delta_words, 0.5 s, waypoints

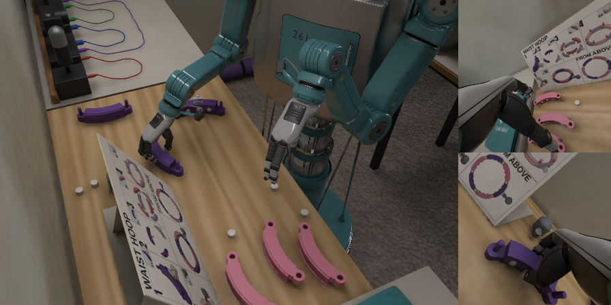R -202 868 869, 1 100 0, -82 1 -58, 28, tips 15 23 124, 21 66 126, 4 67 125. L 116 635 626, 0 100 0, 51 0 86, 96, tips 15 12 123, 21 -106 124, 4 -106 125. Base. Camera 897, 0 70 71, 100 0 0

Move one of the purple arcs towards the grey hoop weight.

R down 1 tipaway 0 open 15t500491500i500512499m500510500 L right 0 B500500500
